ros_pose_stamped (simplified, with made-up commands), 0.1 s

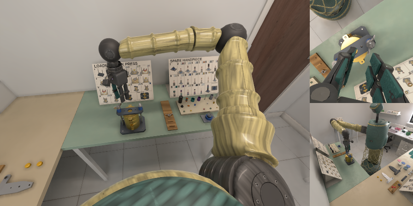R 616 -169 1034, -1 0 -100, 96 28 -1, 32. Base. Head -33 44. Camera 118 -45 1449, 60 -40 -69, -55 -83 0
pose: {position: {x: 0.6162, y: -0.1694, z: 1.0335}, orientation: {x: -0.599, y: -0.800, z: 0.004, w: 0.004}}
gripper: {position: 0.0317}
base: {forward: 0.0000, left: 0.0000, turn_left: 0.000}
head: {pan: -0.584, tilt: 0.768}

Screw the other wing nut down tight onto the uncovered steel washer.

pose: {position: {x: 0.6050, y: -0.2199, z: 1.0292}, orientation: {x: -0.585, y: -0.811, z: 0.004, w: 0.004}}
gripper: {position: 0.0302}
head: {pan: -0.581, tilt: 0.768}
